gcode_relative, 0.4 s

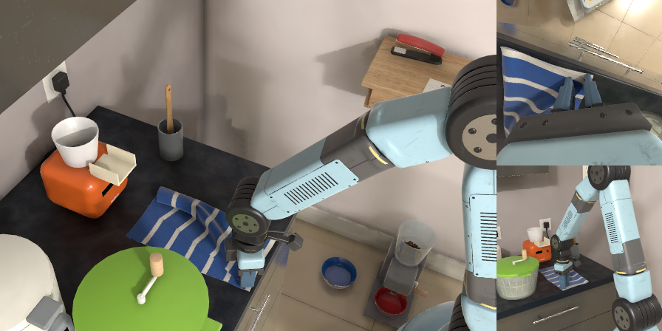R 511 -303 19, 0 0 -100, 25 97 0, 22. Camera 790 291 1024, -28 -64 -72, -93 35 6

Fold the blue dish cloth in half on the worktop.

G91 G1 X7.5 Y-14.6 Z30.1 A0.0 B0.1 C-1.1 S25.9
